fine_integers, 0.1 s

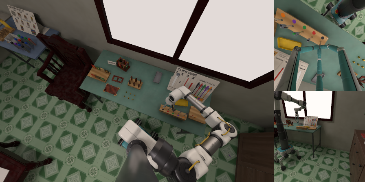R 420 -9 914, 0 0 -100, -29 96 0, 1, tips 0 -6 199, 7 5 199, -6 4 199. Base. Head 39 69. Camera 19 30 2039, 28 23 -93, 63 -78 0
41993,-893,91435,-4644,31048,43,117,0,-572,19866,674,494,19898,-592,350,19919,0,0,0,6825,12000

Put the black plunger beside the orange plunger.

41974,-689,91938,-4647,31063,53,0,0,293,19559,-435,-494,19401,551,-331,19379,3,5,0,6826,12000
